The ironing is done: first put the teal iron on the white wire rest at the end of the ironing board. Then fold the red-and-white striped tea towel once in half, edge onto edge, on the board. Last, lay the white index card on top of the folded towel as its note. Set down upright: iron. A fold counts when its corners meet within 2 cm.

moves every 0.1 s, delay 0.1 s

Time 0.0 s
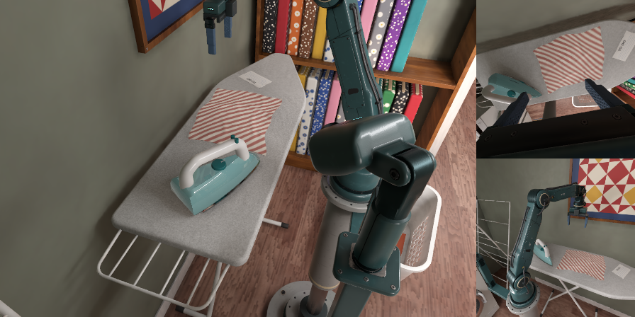C542 R488607489500600500533500594110

hold
R500502496500498500500
R500505490500495500494
R500509479500491500500
R500515468500487500489
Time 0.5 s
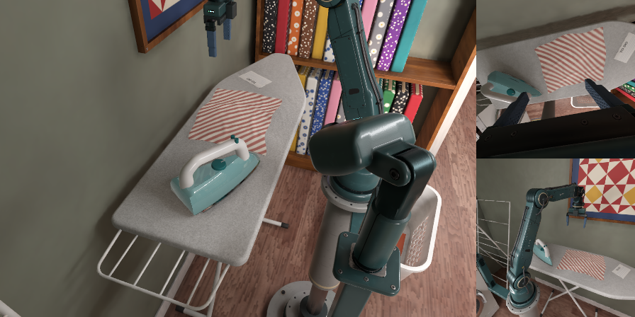C542 R488610485500600500526500596104

R500518462500483500500
R501519460500482500496
R501518459500482500500
R500519458500482500495
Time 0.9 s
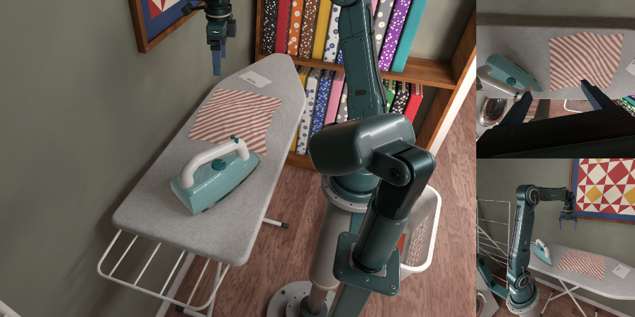C542 R488617469500600500502500600095

R500519458500482500500
R500519458499482500496
R501519459499482500500
R500519459499482500495
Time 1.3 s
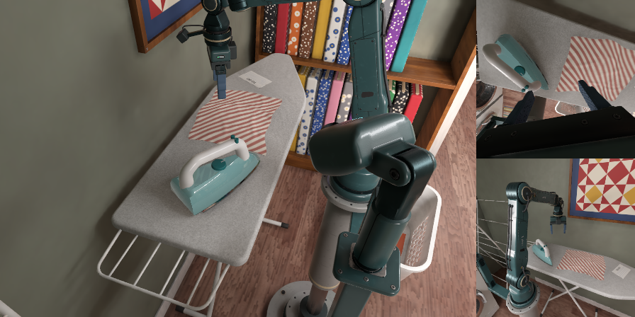C542 R488625452500600500476500597086

R500519459500482500500
R500519459500481500496
R501519459500481500500
R501519460499482500500
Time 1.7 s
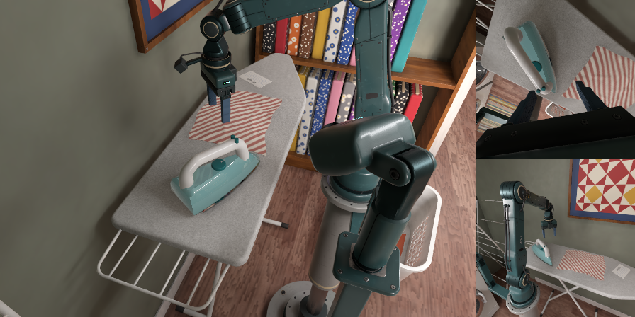C542 R489633435500600501451500587077

R500515467499486500500
R500510477499490500500
R500506487500494500500
R500503494500497500497
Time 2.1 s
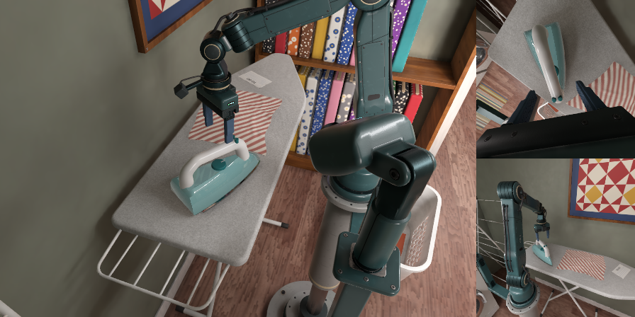C542 R489638424500600500438500578077

R500501498500499500497
R500500499500500500497
R500500500500500500497
R500500500
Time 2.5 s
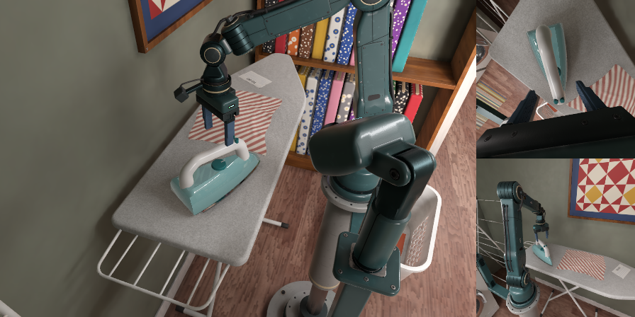C542 R489638423500600500437500578074

hold
hold
R500505499
R501511499
R502521498500499500500
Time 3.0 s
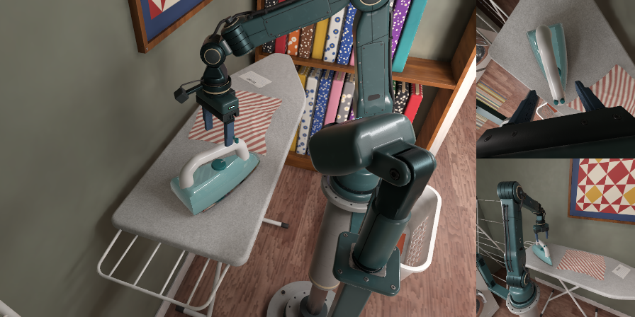C542 R489640423500600500437500578074

R502529498500498501491
R501532498
R500530499500499500488
R500524500
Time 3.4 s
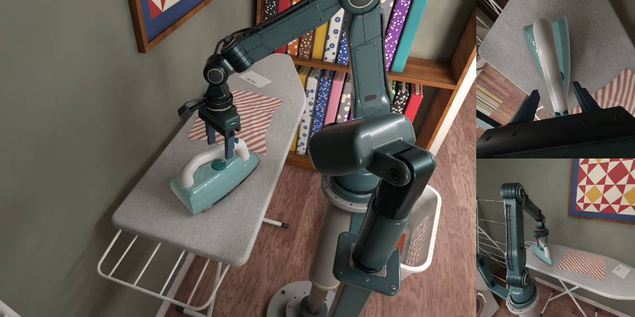C542 R489653422500600500435500576062

R500517500
R500508500
hold
hold
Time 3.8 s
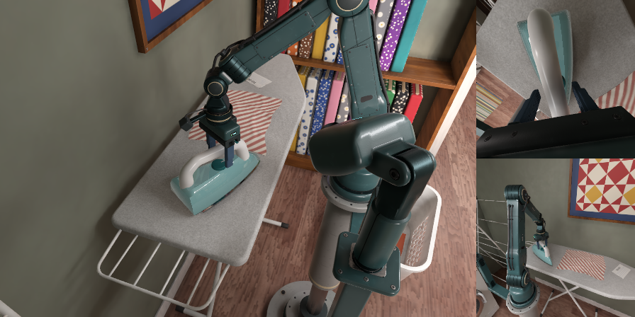C542 R489657422500600500435500576062

R500500501500500500460
R500500501500500500460
R500500500500500500460
hold
R500500500500500500460
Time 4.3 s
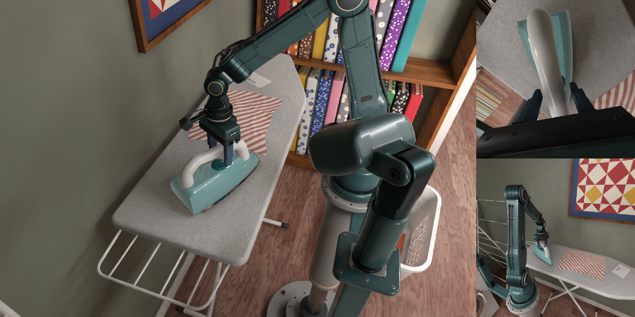C542 R489657423500600500435500576033

R500500500500500500467
R501499499
R501496499
R501491499
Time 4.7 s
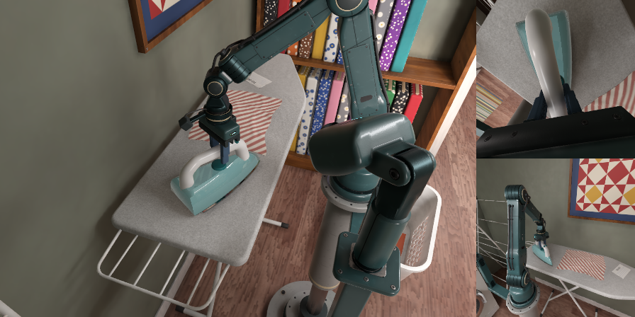C542 R489657423500600500435500576029

R500483500
R499476500
R499474500
R499480500
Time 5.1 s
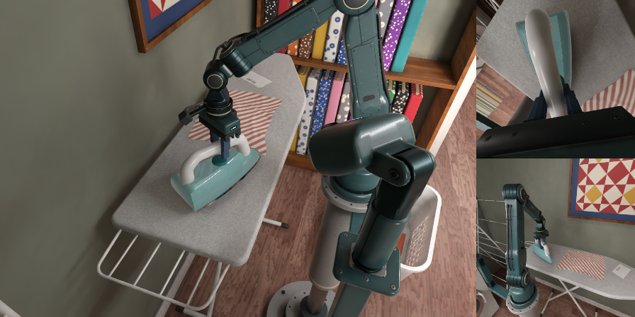C542 R489650422501600500435500576029

R499488500
hold
hold
R500497500
R500497499
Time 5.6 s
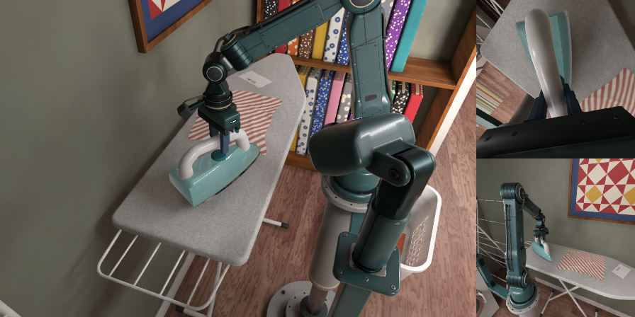C542 R489648422500600500435500576029

R496496494500503500500
R492496486500507500500
R484496474499512501500
R480497464499515501500
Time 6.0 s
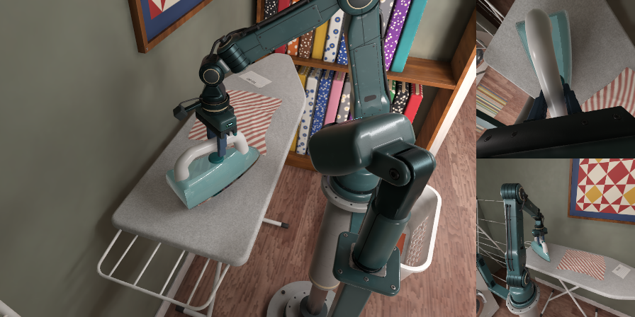C542 R486648417500600500443500582029

R476496459500517501500
R477496458500518500500
R476496458500519500500
R476496459500518501500
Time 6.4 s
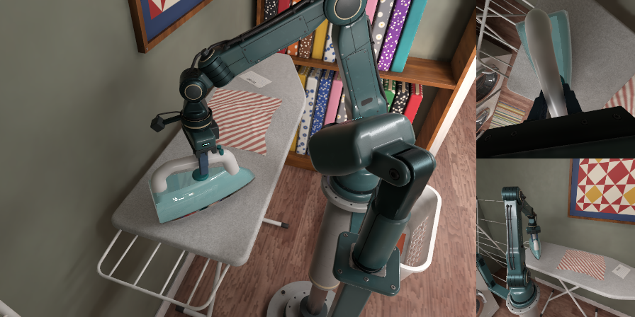C542 R476648400501600500467500594029

R476496458500518501500
R475496457500519501500
R476496458500519501500
R476496459500518501500
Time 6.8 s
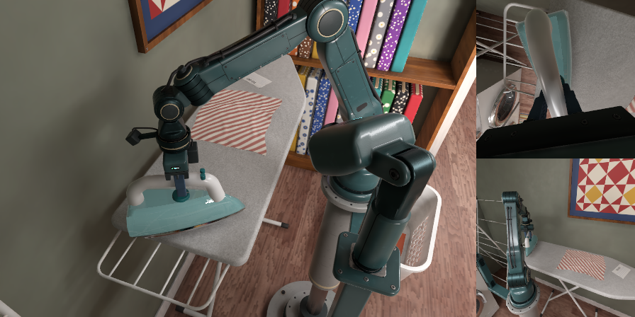C542 R467648382500600500494500600029

R476496459500518501500
R476497459500518501500
R477498461500518501500
R479500465500517501500
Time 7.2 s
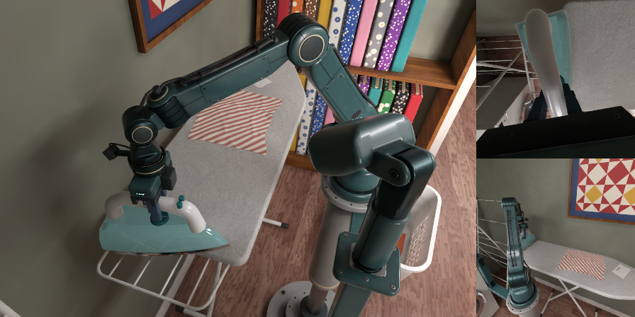C542 R457649365500600500521500598029

R484507474500512501500
R489515482500507501500
R495519491
R498519497
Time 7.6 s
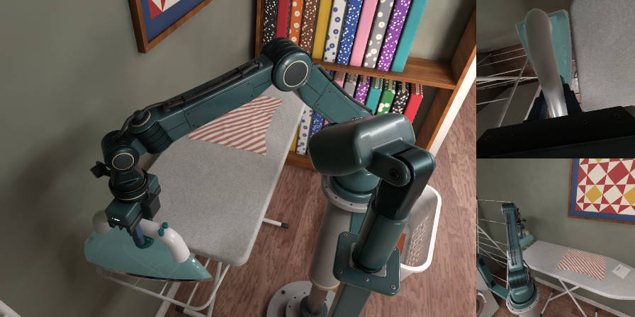C542 R452656357499600500533500594029

R500513501
R500509501
R500505500
R500505500
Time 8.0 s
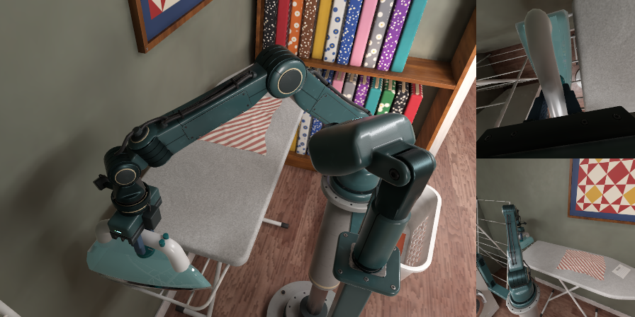C542 R452661357499600500533500595029

hold
hold
R500496500
hold
hold
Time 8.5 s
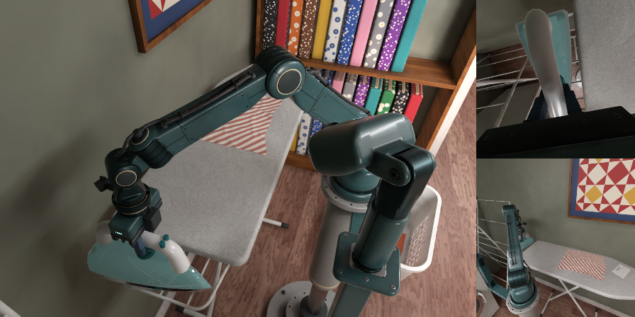C542 R452662357500600500533500595029

hold
R500500500500500500529
hold
hold
hold
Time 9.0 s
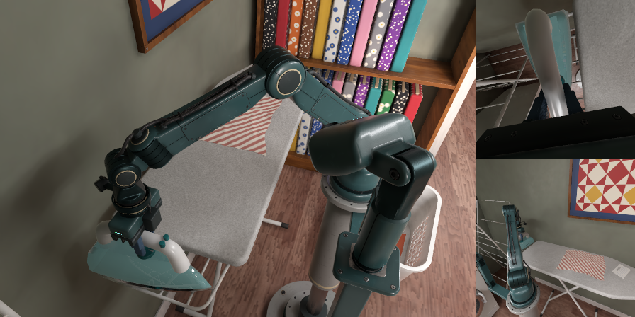C542 R452661357499600500533501595058

hold
hold
hold
R501496500
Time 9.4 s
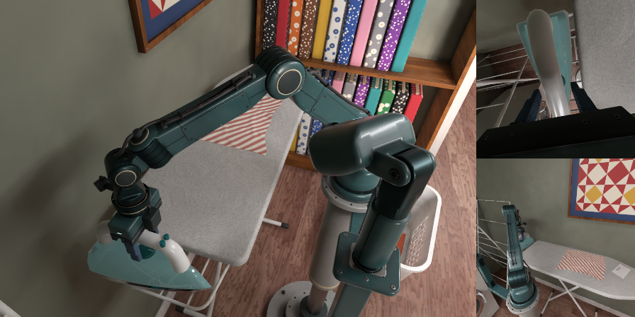C542 R452661357500600500533500595058

R501489501
R501473502
R502459506
R507462521
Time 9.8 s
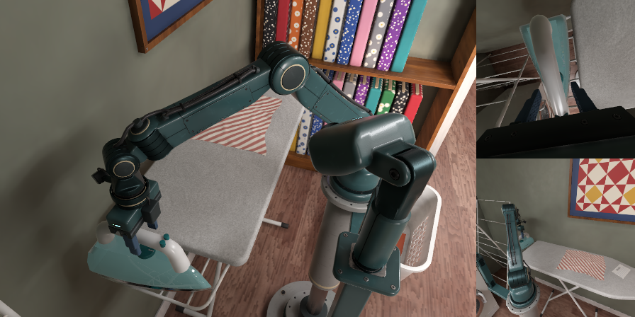C542 R453649359499600500533500595058

R513477539
R518492550
R519498552
R519503553
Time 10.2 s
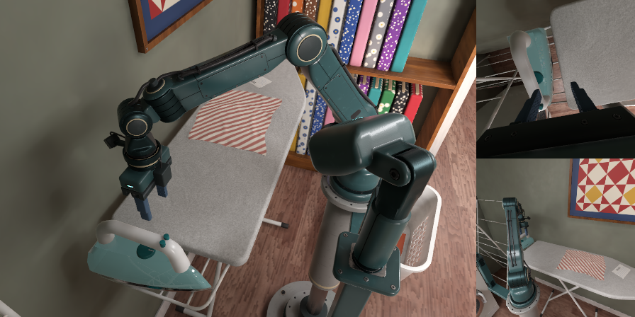C542 R459645376499600500533501595058

R519506553500500499495
R519509554
R519512553501500500492
R519514552501499500500
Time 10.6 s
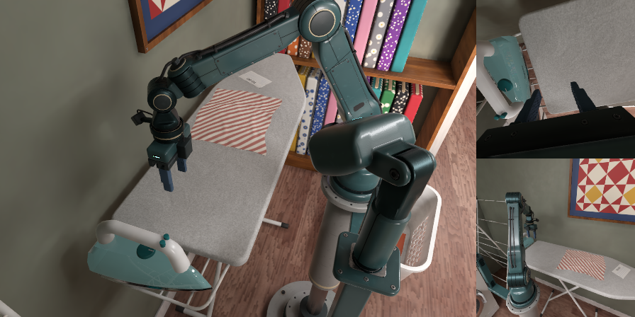C542 R467649398500600500533500595057

R518515551501499500489
R518516552
R519516552500500500497
R519516552
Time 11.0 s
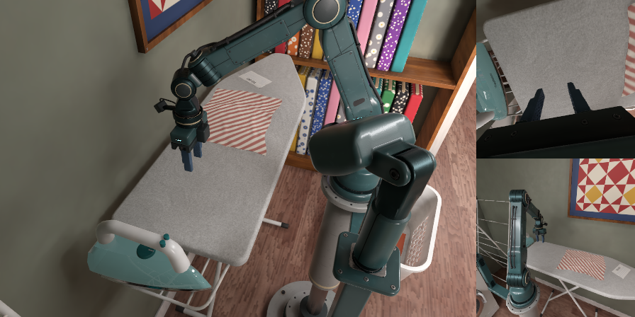C542 R475656422500600499532501595043

R518516552500499500497
R518516552
R519516552501500500496
R519516553501500500500
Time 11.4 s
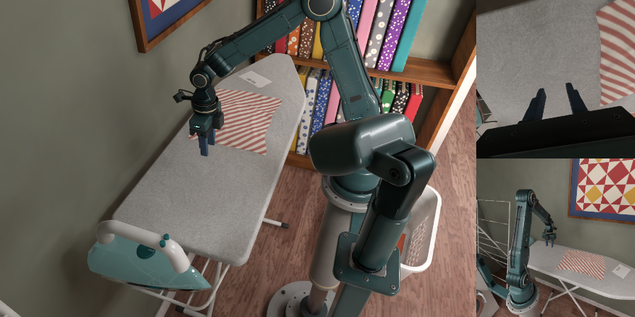C542 R482662441500600499531501595036

R518516552501499500497
R518516551
R517515548
R514512538
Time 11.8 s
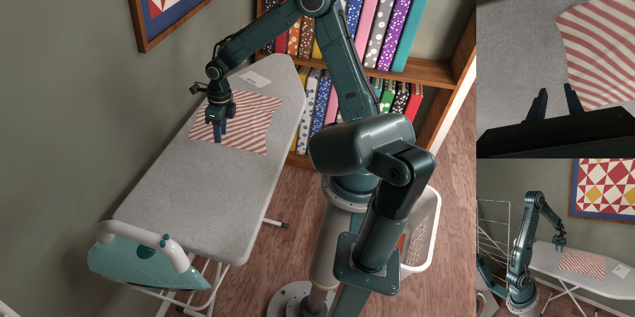C542 R489669462500600500530500595033

R509507525
R504504513
R501502506
R500500502
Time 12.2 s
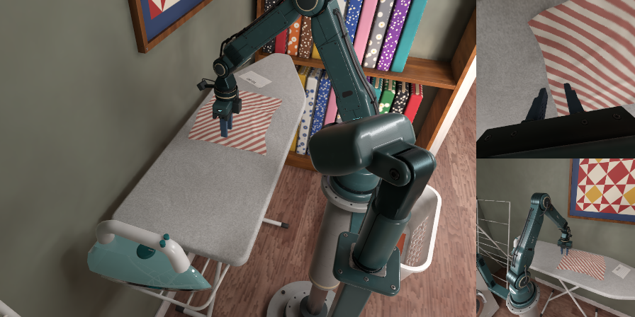C542 R492671470500600500530500595033

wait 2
R500500500
hold
R500507500
R500515501
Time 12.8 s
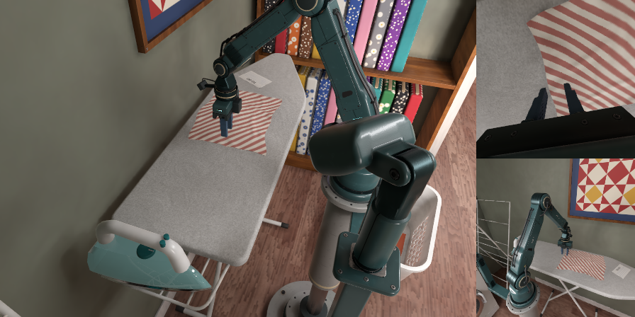C542 R492672470499600500530500595033

R501521501
R501523501
R501520500
R500514500500500500491
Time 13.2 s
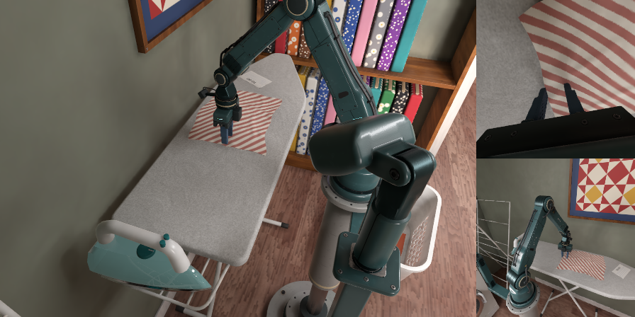C542 R492681470500600500530500595033

R500507502
R501502503500500500490
R501503504
R501503504500500500490
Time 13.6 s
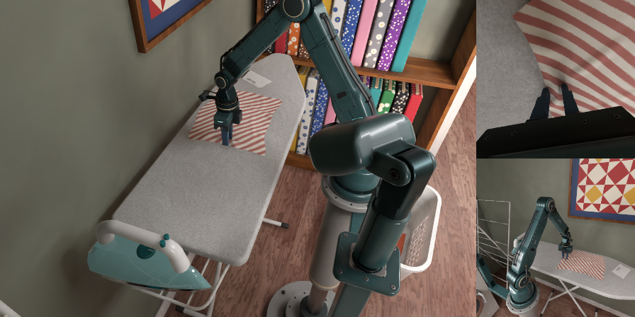C542 R492681471499600500530500595023

R502503505500500499490
R502503505500500499493
R502503505501500500493
R502503505
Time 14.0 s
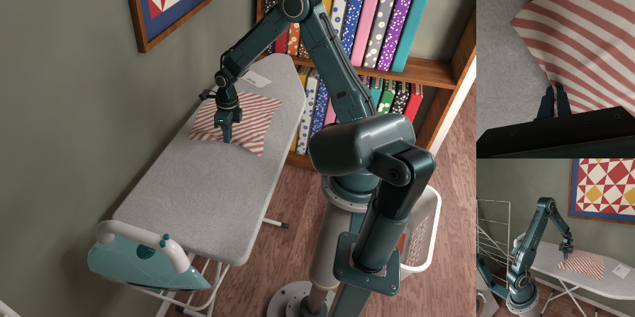C542 R492681472500600500529501596007

R502503504
hold
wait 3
R502496504
R503489507
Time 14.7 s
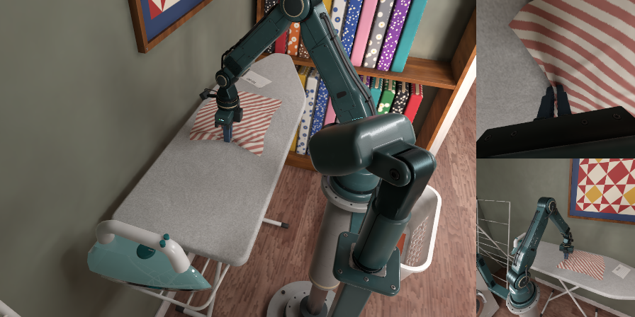C542 R493681474500600500530500596007

R504481512
R505477517
R507474526
R509473534
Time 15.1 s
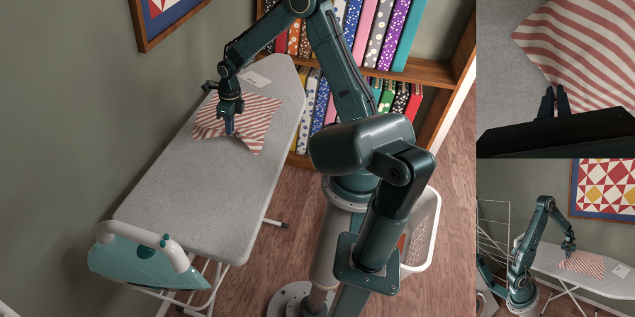C542 R495672480500600500530500596007

R511477542
R512483544
R513491547
R513497547
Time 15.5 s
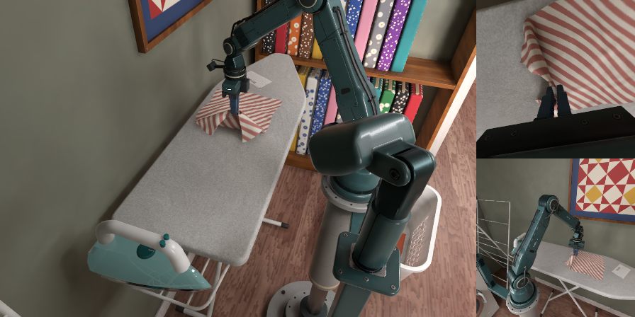C542 R499665496499600500530500596007

R512505545
R511509540
R509512534
R508513528
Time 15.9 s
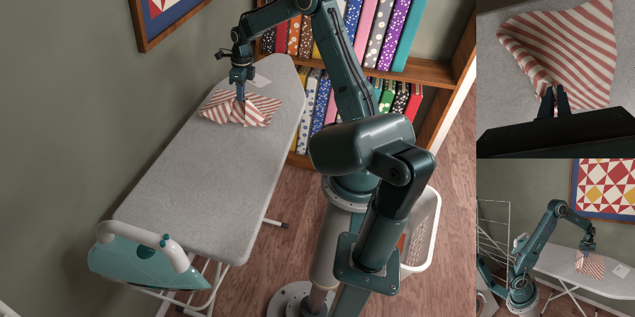C542 R504668515500600500530500596007

R507515525
R506516523
R506518523
R506518522
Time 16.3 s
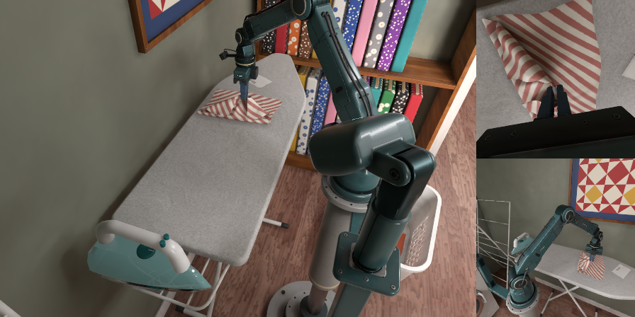C542 R507673524500600500530500596007

R505515519
R504511515500500500529
R502507508
hold
